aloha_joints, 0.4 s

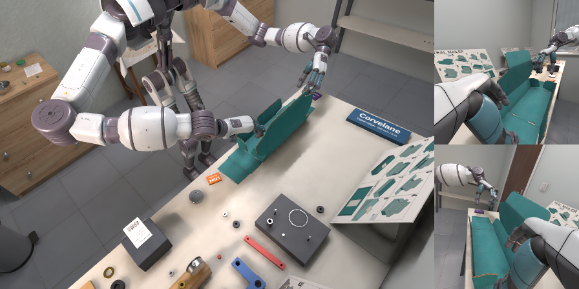R joints 82 66 -80 115 99 -35 -15, 595 -156 128, -8 31 -95, 59 78 21, 73, tips 21 12 153, 30 105 155, 6 105 154. L joints 32 39 -4 102 93 -77 -20, 616 246 117, -20 -55 -81, -72 64 -26, 62, tips 22 -17 153, 29 -99 155, 6 -100 155. Torso joints 511. Base. Camera 1032 -675 907, -49 41 -77, 73 67 -10
[0.565, 0.678, -0.062, 1.778, 1.622, -1.339, -0.348, 0.52, 0.022, -0.017, 0.153, 0.029, -0.099, 0.155, 0.006, -0.100, 0.155, 1.427, 1.152, -1.393, 2.010, 1.730, -0.611, -0.254, 0.61, 0.021, 0.012, 0.153, 0.030, 0.105, 0.155, 0.006, 0.105, 0.154, 0.511, 0.000, 0.000, 0.000]

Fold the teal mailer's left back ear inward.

[0.520, 0.645, 0.011, 1.705, 1.629, -1.271, -0.182, 0.49, 0.022, -0.019, 0.153, 0.029, -0.097, 0.155, 0.006, -0.099, 0.155, 1.463, 1.053, -1.403, 1.990, 1.662, -0.708, -0.348, 0.68, 0.021, 0.006, 0.153, 0.030, 0.110, 0.155, 0.006, 0.111, 0.154, 0.512, 0.000, 0.000, 0.000]
